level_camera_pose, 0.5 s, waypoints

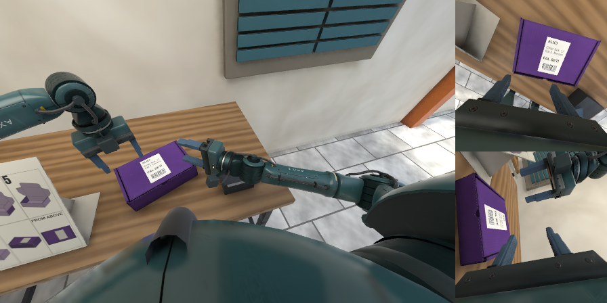R -129 378 334, -93 5 37, -3 -100 5, 60. L -296 372 292, 0 100 0, 79 0 61, 80. Base. Head -14 49. Camera 1366, 0 75 66, 100 0 0
R468595333407505537497400505060 L426593323500600500579500561080 B500500500 E500500

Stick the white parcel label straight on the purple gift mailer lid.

R468594334407505537496400505060 L425590321500600500579500561080
